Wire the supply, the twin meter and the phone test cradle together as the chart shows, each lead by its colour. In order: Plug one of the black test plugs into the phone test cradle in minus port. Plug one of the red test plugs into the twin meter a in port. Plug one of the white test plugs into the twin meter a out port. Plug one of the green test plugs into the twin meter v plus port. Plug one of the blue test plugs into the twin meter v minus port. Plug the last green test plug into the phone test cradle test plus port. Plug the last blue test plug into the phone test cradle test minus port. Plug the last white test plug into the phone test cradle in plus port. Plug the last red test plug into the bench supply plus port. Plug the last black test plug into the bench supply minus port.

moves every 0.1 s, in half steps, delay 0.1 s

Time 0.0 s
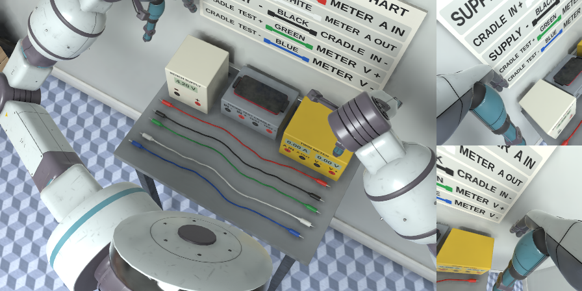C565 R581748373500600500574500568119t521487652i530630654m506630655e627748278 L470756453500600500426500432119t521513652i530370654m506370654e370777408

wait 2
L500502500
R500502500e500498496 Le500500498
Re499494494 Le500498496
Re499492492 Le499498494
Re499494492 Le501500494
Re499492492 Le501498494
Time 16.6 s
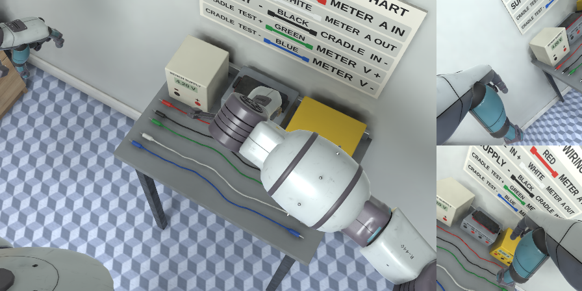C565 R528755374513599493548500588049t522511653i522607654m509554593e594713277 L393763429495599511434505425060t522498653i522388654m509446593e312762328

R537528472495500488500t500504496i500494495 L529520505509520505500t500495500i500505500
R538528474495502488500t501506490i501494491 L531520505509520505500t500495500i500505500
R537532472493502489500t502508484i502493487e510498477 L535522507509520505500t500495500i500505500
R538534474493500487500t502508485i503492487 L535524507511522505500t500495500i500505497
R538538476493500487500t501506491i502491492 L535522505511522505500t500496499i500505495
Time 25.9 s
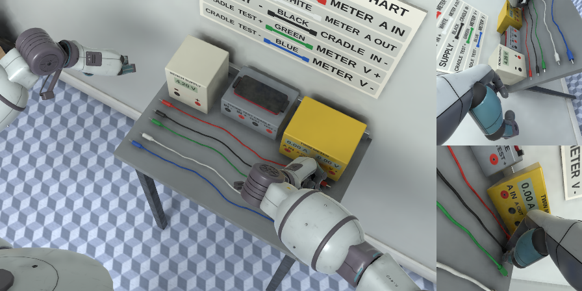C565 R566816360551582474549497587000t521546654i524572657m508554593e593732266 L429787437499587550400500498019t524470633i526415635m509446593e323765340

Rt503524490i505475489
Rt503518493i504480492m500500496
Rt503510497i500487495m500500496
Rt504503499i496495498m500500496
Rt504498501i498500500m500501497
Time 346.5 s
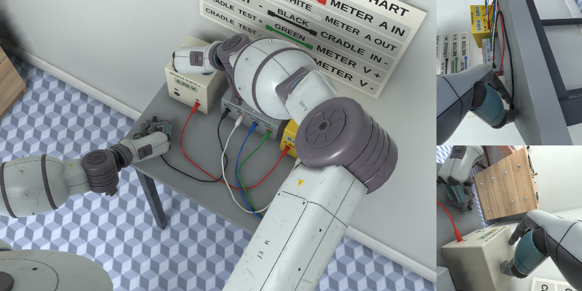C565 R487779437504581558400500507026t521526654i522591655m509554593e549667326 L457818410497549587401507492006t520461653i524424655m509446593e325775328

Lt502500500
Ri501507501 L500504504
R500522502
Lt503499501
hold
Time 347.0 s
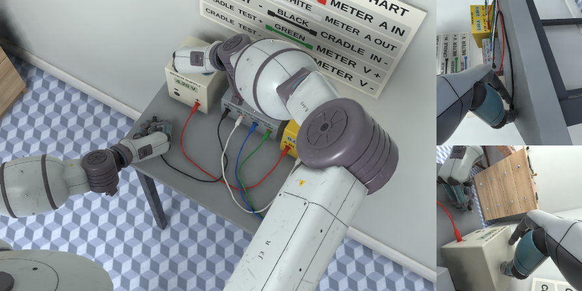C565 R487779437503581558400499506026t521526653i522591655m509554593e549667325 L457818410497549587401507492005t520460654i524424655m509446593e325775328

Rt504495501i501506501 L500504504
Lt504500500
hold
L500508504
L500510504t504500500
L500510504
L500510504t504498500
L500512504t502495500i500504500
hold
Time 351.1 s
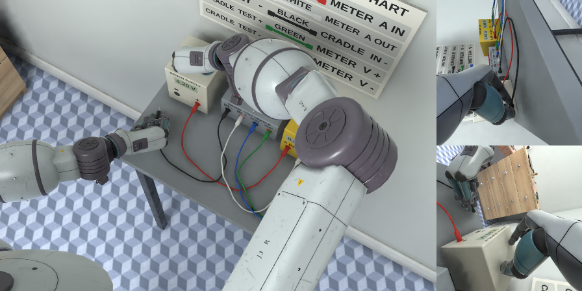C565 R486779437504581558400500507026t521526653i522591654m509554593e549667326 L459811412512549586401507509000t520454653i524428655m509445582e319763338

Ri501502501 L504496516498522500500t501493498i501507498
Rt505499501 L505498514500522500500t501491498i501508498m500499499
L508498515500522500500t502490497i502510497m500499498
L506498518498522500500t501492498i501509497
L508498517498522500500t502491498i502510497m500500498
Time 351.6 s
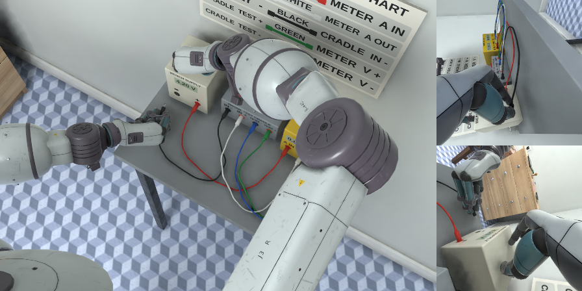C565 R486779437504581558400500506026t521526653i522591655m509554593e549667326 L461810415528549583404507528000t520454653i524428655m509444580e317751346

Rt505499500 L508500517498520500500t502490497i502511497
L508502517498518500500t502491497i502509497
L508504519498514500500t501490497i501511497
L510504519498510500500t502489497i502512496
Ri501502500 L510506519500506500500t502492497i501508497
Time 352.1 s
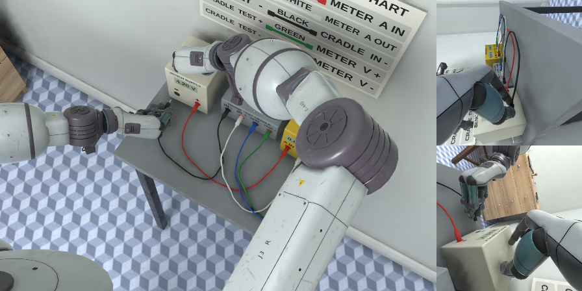C565 R486779437503581558400500506026t521525653i522590655m509554593e549667325 L464809418540550577410507543000t520454653i524428655m509444579e319742355

L510504519500506500500t502493498i501507498
L508506515t501494498i500505498m500500501
Ri501501501 L503502512498502500500i500506498m500500502
Rt505500500
Lt501495499m500500502
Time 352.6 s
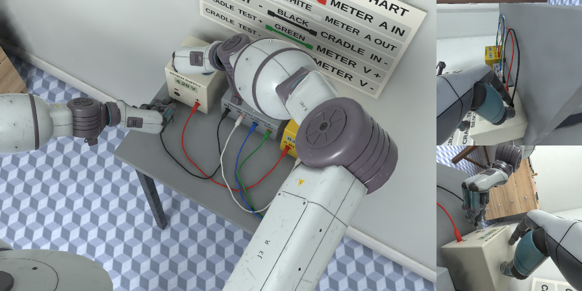C565 R486779437504581558400500506027t521525653i522590655m509554593e549667326 L466809421543550575412507546000t520454653i524428655m509444580e321740358

hold
hold
Rt505501501 L502502502
L504502504500498500500
L504502504500496500500
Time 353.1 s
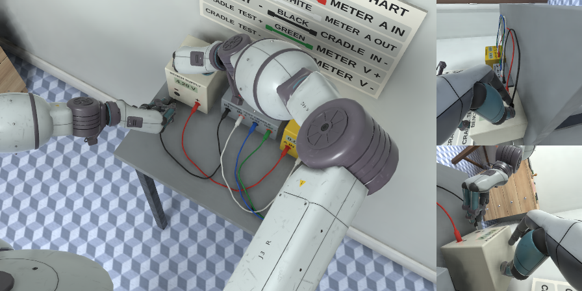C565 R486779437503581558400499506026t521525653i522590655m509554593e549667325 L466809421543550575411507546000t520454653i524428655m509444581e321740358

Ri501501500 L506504503502494500500
hold
L505502506500498500500t502493498
Ri501500500 L503500510t502494498
Rt505501500 L503504508
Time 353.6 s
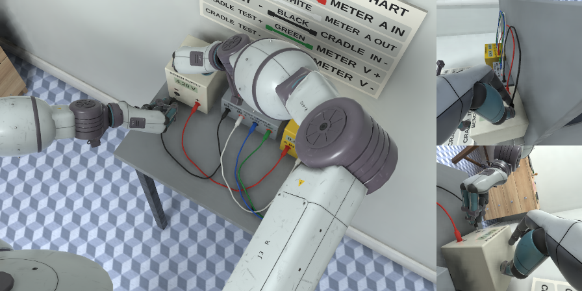C565 R486779437504581558400500507026t521526654i522591655m509554593e549667326 L467809422541549577410507543000t521454653i524428655m509444581e322743357

L503504508
L503504508t501494499
L503504508
L503502508
L503502510
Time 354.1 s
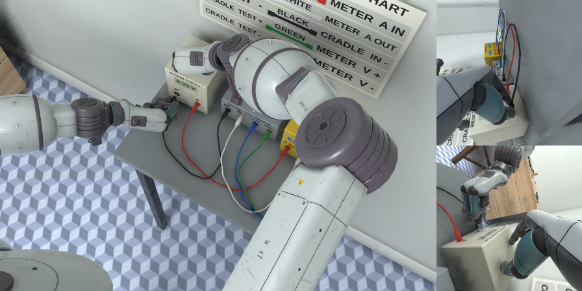C565 R486779437504581558400500507026t521526653i522591654m509554593e549667326 L467809423541549577410507543000t521454653i524428655m509444581e323743358

L503504510t501494498i501507498
Ri502499501 L503506510t500493498i501508498m500500499
L503506512t501492497i502509497
Lt501490497i502510497m500500498
Rt505502500 L503504508t501489497i502511497
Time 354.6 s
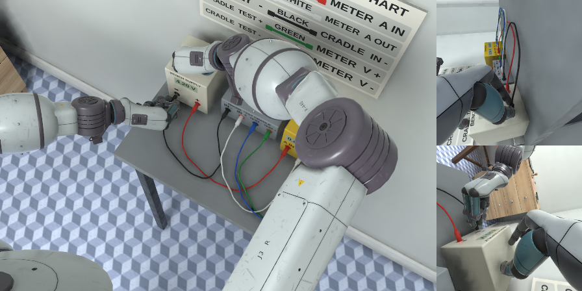C565 R486779437503581558400500506026t521525653i522590655m509554593e549667325 L468809424541549577410507543000t521454653i525429655m509444580e323742359

Lt501488496i501512496
Ri501499500 Lm500500499
hold
L500504504
hold
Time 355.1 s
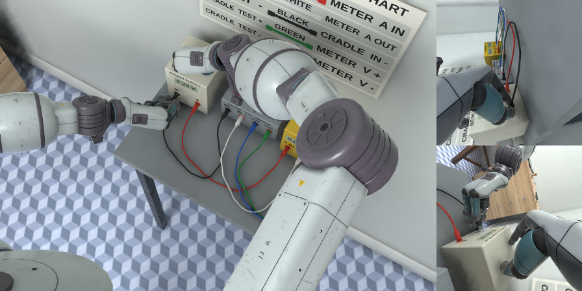C565 R486779437503581558400500506026t521525653i522590655m509554593e549667326 L468809424541549577410507543000t521454653i524429655m509444579e323742359

hold
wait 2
Rt505503499
hold
hold
Lt501491497i501509497
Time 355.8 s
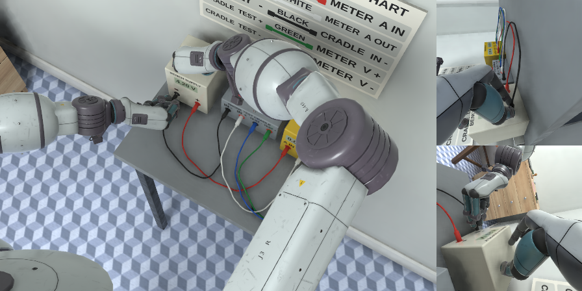C565 R486779437503581558400499506027t521525653i522590655m509554593e549668325 L468809424541549577410507543000t520454653i524429655m509444579e323742359

Lt500497499i500503499
Rt505504500 Lt500501500i500499500
hold
Lt500501500i500499500
Rt505504501 Lt500501500
Lt500503500i499497500
Lt500504500i499496500
Li500497500m500500502
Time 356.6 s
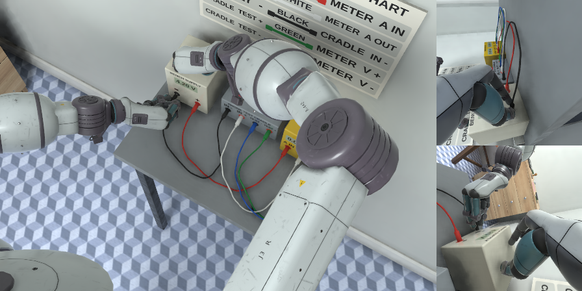C565 R486779437504581558400500507026t521526654i522591655m509554593e549667326 L468809424541549577410507543002t520457653i524425655m509444579e323742359

Lt501502500
Lm500501508
Lm500501505
Rt505504499i501498499 L502508504m500501508
L502510504m500500507
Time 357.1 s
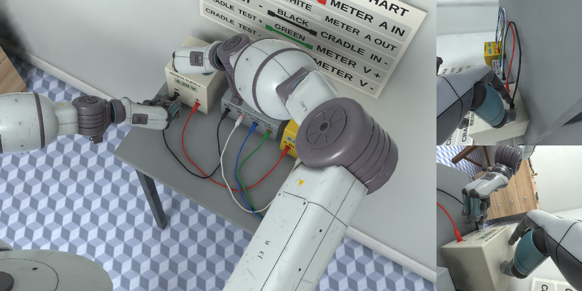C565 R486779437504581558400500507026t521526654i522591655m509554593e549667326 L468809424541549577410507543005t521460653i524423655m509446585e323743359

L502510502
hold
Lm500500501
Ri501496501 L500504502
Ri502496501 Lt500497500i500504500
Lt500496500i500506500
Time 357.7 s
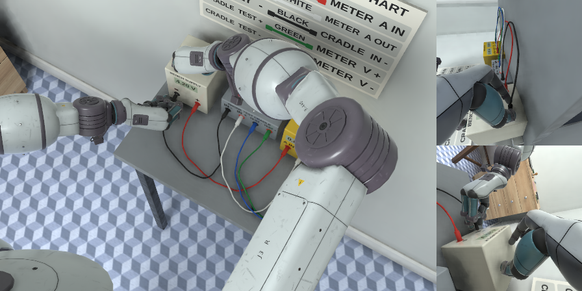C565 R486779437504581558400500507026t521526653i522591655m509554593e549667326 L468811424541549577410507543005t521460653i524423655m509446592e324744358

Lt500496500i500506500
Lt500496500i501506500
Lt501497499i501505498
Lt501490497i502511496m500500497
Lt502483494i503517493m500501496
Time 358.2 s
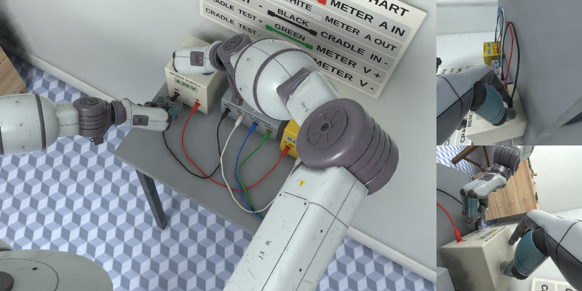C565 R486779437503581558400499506026t521526653i522590655m509554593e549667325 L468811424541549577410507543000t521457653i524429655m509446592e324744358

Lt502482494i503518493m500500496
Rt506505500 Lt502482494i503518493m500500496
Lm500500496
Ri502496499 Lm500500496
Lm500500496
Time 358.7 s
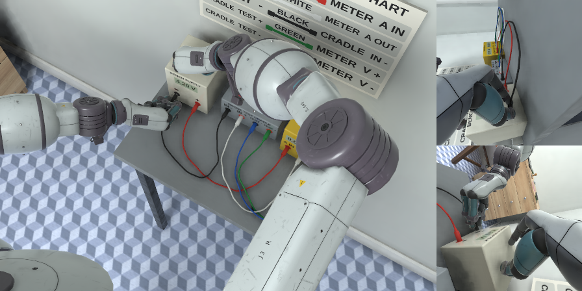C565 R486779437503581558400499506026t521526653i522590655m509554593e549667325 L468811424541549577410507543000t521456653i524430655m509446585e324744358

hold
L500502502500498500500m500500496
L502502504498496500500
L504502504496494500500
L504500504496494502500t503482494m500498499
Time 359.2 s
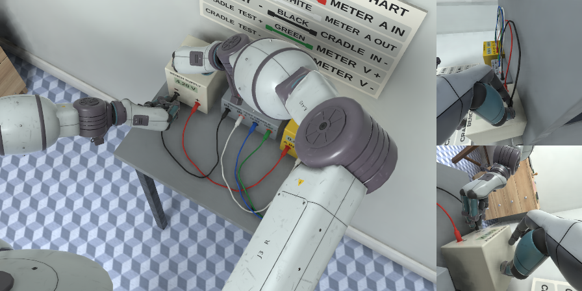C565 R486779438504581558400500507026t521526653i522591654m509554593e549667326 L468811424539550578409507541000t521456653i524430655m509446580e324744358

L503502506498494502500
Ri502495500 L503502508
hold
L503502510
Rt506506500 L503502512
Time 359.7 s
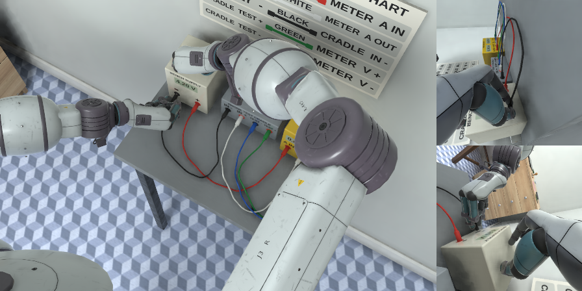C565 R486779438504581558400500507026t521525653i522590655m509554593e549667326 L469811424536551578408507538000t521456653i524430655m509444579e325745358

hold
L503502514
L503504514
L504504516
L504506516
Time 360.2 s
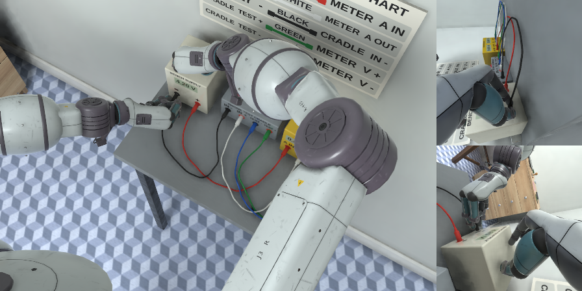C565 R486779437504581558400500507026t521526654i522590655m509554593e549667326 L469810425536551578408507538000t522456653i524430655m509444579e325745359

Rt505506499 L506504516
L506504516
L506504516
hold
Ri501495500 L506504516
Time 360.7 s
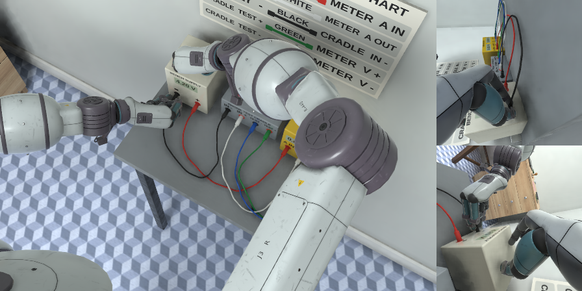C565 R486779437504581558400500507026t521526653i522590655m509554593e549667326 L469810426536551578408507538000t522456653i524430655m509444579e326745359

hold
L506504516
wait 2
L503504514
L501504510
Ri502495500 L499504508
L498504504
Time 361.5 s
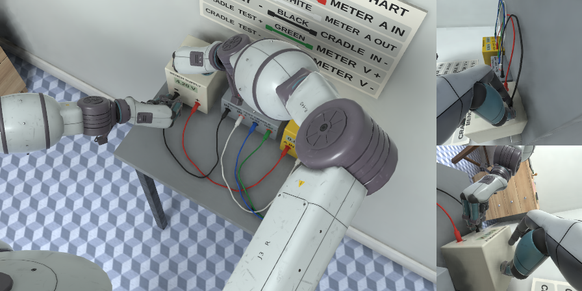C565 R486779437503581558400500506026t521526653i522590655m509554593e549667325 L469810426536551578408507538000t522456653i524430654m509444579e325745359

L498504502
L498504500
Rt506507499 L498504500
Ri502495499 L498504500
hold
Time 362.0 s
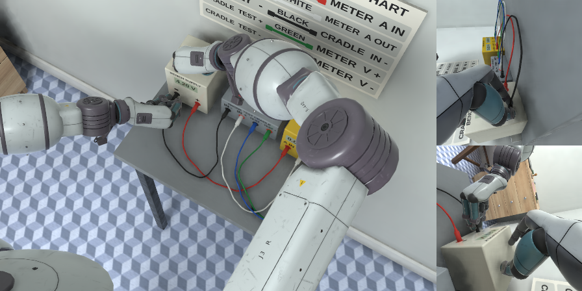C565 R486779437503581558400499506026t521526653i522590655m509554593e549667325 L469811425536551578408507538000t521456653i524430655m509444579e325745359

R500520502
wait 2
L500502502
hold
Ri502494500
Lt504481494i503517494
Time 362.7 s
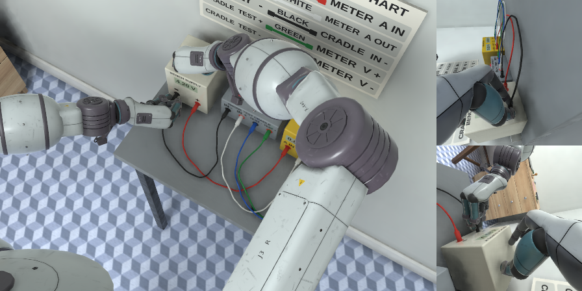C565 R486779437503581558400500506026t521526653i522590655m509554593e549667326 L469811426536551578408507538000t520456653i524430655m509444579e325745359

L500502502
Ri502494499
hold
hold
Lt503487496i502513496
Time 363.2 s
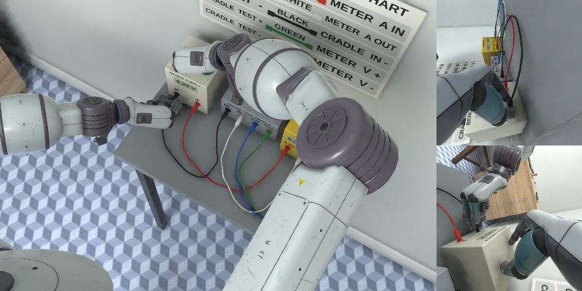C565 R486779438504581558400500506026t521526653i522590655m509554593e549667326 L469810425536551578408507538000t521456653i525430655m509444579e325745359

Lt501496499i501504499
Lt500501500i500499500
hold
Lt500501500
Ri502493499 Li500499500
Lt500503500i499497500
Lt500504499i499496499
R500520502 Lt500503500m500500501
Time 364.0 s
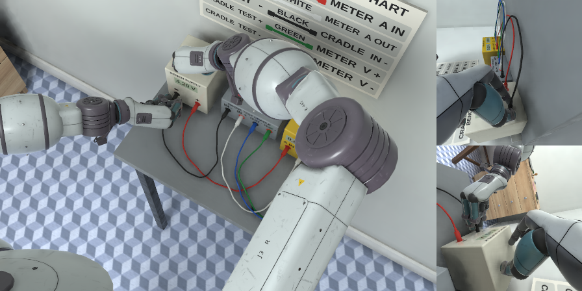C565 R486779438504581558400500506026t521526653i522590655m509554593e549667326 L469810425536551578408507538005t520460653i524425655m509444579e325745359

Lt501500500m500502505
Lm500504507
Ri502493500 Lt501499500m500500506
Lm500500504
Rt506508499 Lm500500503
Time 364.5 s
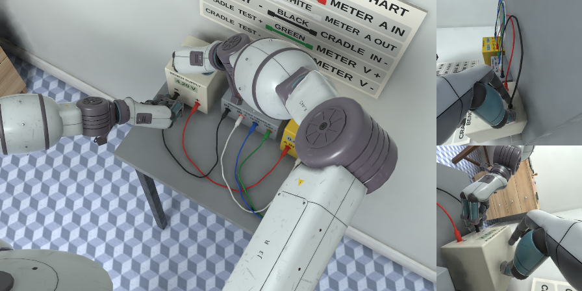C565 R486779438503581558400500506026t521526653i522590655m509554593e549667326 L469810425536551578408507538005t521460653i524424654m509446587e325745359

Lm499500503
R500514502 L500502502m499500503
R500494502t505508499 L498494498m500500503
R500472504e499478494 L495484492m500500503
R500460502t502503500i500499499 L495478490m500499502
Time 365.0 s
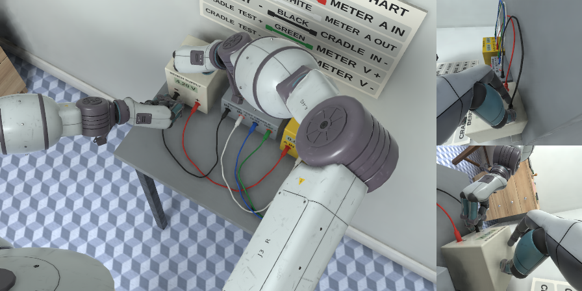C565 R486777438503582557400500506016t525532652i524584655m509554593e549665325 L469809425536551578408507538005t521461653i524424654m509446592e324744359

R502462496502502500500t497495501i498505500 L495478488
R507472485t496494501i498506500 L495480488500502500500
R514480477504502500500t497495500 L493482491
R521482466504502500500t498497500 L491480491
R530484455504502500500t499498500i500501500 L491478489498502500500t500501500i500499500
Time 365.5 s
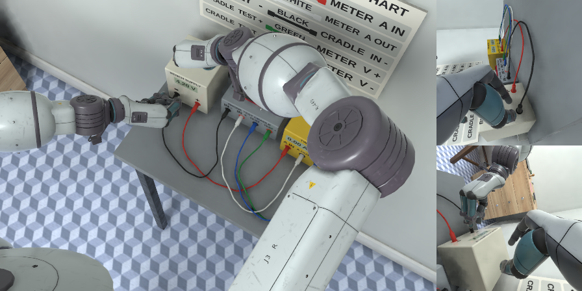C565 R489769433505580560400500508025t522527653i522590654m509554593e554658319 L467803422537551578408507539006t521461653i524424654m508446593e321739358

R537482442504502500500t500498500i500502500 L489474487498504502500
R545484431506502499500t500498500 L486474485498504502500t500503500i499497500
R553486422506502499500t500496500i500503500 L483474486498504502500t500504500i499496500
R558490416504502500500t500497500 L483474486500504500500
R558490416504504500500t500496500i499504500 L481472486500504500500t500505500i499495500
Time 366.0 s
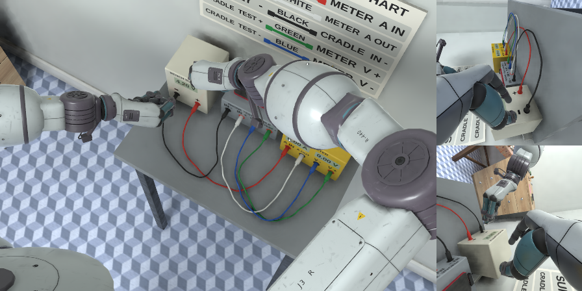C565 R502764415507577564401500510030t521523653i522593654m509554593e572654302 L463795419539552576409506542011t521464653i523420654m508445593e316729359

R556494416504504500500t500498500i499502500 L478474484498506502500t500503500i499497500
R557496422504502500500t500496500i499504500 L476472484t500505500i499495500
R557500428504502500500t500498500i500502500 L476474484498504502500t500502500i499498500
R557504430504504498500t500495500i500504500 L476476484t500505500i499495500
R557502430504504498500t500499500i500501500 L477472486498500500500t501502500i500498500
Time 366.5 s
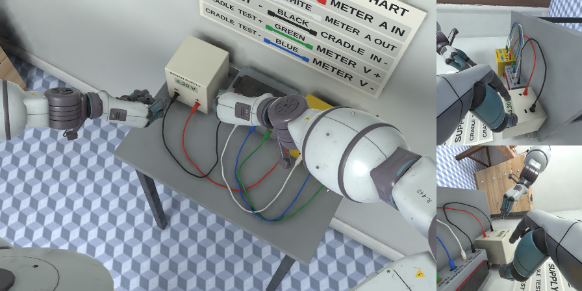C565 R518763394510573567401501514037t521518653i521598654m509554593e588655279 L457788414541553574411505545020t521470653i522414655m508445593e310718357

R557502428504504500500t500496500i500504500 L477476486498498500500t500505500i499495500
R557502426504504500500t500499500i500501500 L477474486498498500500t500502500i500498500
R557502428506504499500t500495500i500504500 L478476484498498502500t500505500i499495500
R555502428504504500500t500499500i500501500 L477476486498498502500t500502500i500498500
R555504430504504500500t500496500i500504500 L477482486498498500500t500505500i499496500
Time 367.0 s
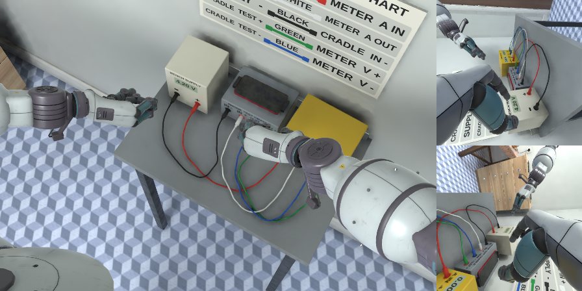C565 R533763375513570571402501517043t521514653i521601654m509554593e599659254 L451781410539555574410505543028t521475653i522408655m508445593e304711353

R554502434504502498500t500499500i500501500 L477482488498498500500t500502500i499499500
R552504437504502498500t500496500i500504500 L477484488t500505500i499496500
R551502443504504500500t500499500i500501500 L481482490498498500500t500502500i500498500
R543504452502504500500t500496500i500504500e511520425 L483488490t500504500i500495500
R536502460t500493500i500507500e508524435 L485490491t500507500i500493500
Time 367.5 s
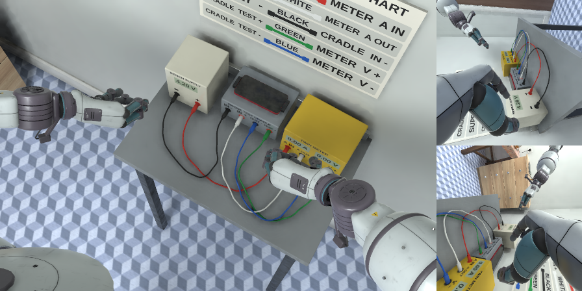C565 R547763359515566573402500520048t521511653i521605654m509554593e604664230 L445776407538556574409506542035t521480653i521404655m508445593e300705349

R534504462500502498500t500499500i500501500e507530431 L487492493498498502500t501502500i500499500
R538500458502502500500t500498500i500502500 L485492493t501503500i500498500
R542498454504504500500t500496500i500504500 L483490492t500505500i500495500
R542498454t500495500 L483488490t500509500i500491500
R540502456502502500500e494548418 L483490492t500510500i500490500
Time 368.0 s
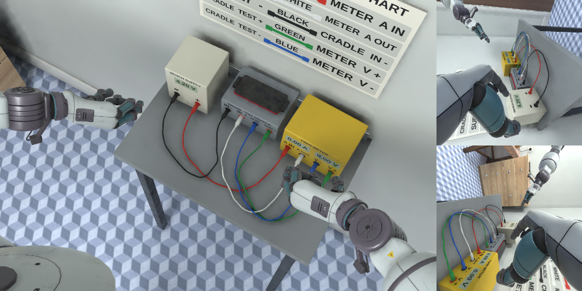C565 R557763348517565574402501522059t521504653i521612655m509554593e605674208 L441774404537557574409505541047t521488653i521395655m508445593e297701345

R538504458504502500500 L490496497498498500500t500509500i500491500
R538506460e486554423
R538502462502502498500
R533504467502504498500e482542439
R516500482
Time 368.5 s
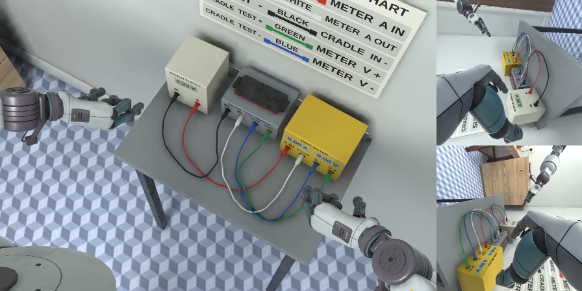C565 R567763337519562576403501524060t521503653i521613655m509554593e601687188 L440773404536558573409506540060t521497653i521387655m508445593e296700344

R505502493
hold
hold
hold
hold
